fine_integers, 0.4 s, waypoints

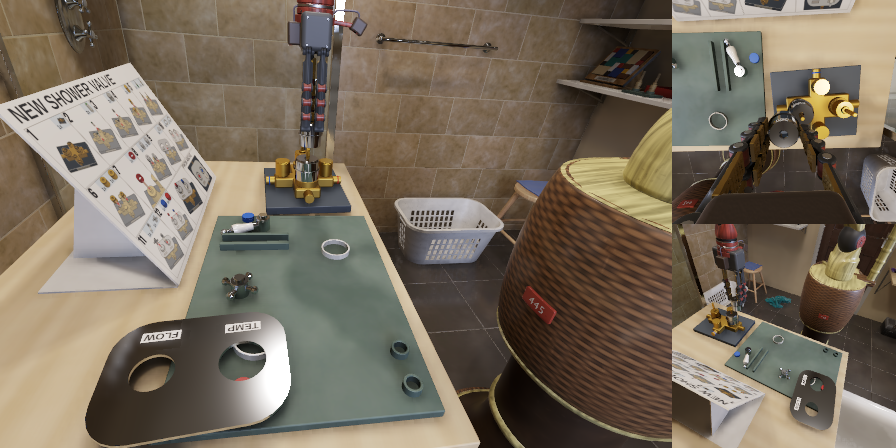R 515 -374 205, 0 2 -100, -5 -100 -2, 43. Camera 631 310 372, -23 -83 -51, -97 22 8
51544,-37428,20507,-31216,856,-28,4327

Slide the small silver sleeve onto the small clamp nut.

51078,-50796,19346,-31306,855,-32,3738
